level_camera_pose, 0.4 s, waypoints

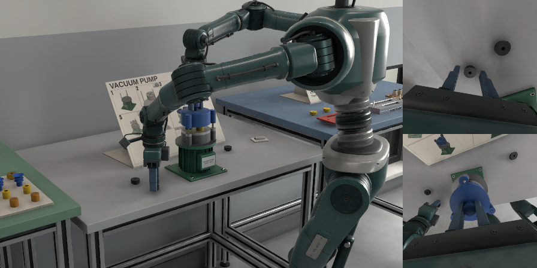R -17 437 1639, 0 100 0, 80 0 60, 25. L -138 632 1474, 0 100 -1, 4 1 100, 46. Base. Camera 655, 0 31 95, 100 0 0
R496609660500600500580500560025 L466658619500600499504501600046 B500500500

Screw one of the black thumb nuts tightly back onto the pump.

R496614660500600500580500560001 L466660619499600499503501600000
